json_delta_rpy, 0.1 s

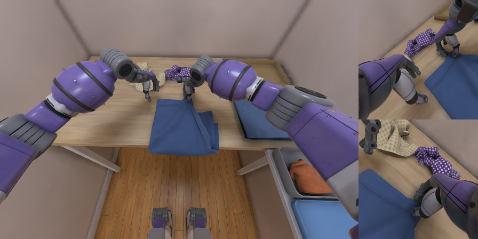R 602 -43 818, -22 3 -98, 96 17 -21, 20, tips 15 29 125, 24 64 126, 6 64 125, -10 40 66. L 564 121 888, -11 -7 -99, -95 29 9, 56, tips 15 -12 124, 24 -82 125, 6 -82 125, -10 -40 66. Base. Head 0 57. Camera 151 0 1313, 54 0 -84, 0 -100 0

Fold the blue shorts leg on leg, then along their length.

{"right": {"position": {"x": -2.2, "y": -0.5, "z": -0.4}, "grip": 0.13, "thumb": {"thumb_x": 0.5, "thumb_y": 4.9, "thumb_z": -2.9}, "index": {"index_x": -0.5, "index_y": -1.7, "index_z": -1.4}, "middle": {"middle_x": 0.0, "middle_y": -1.8, "middle_z": -1.5}}}
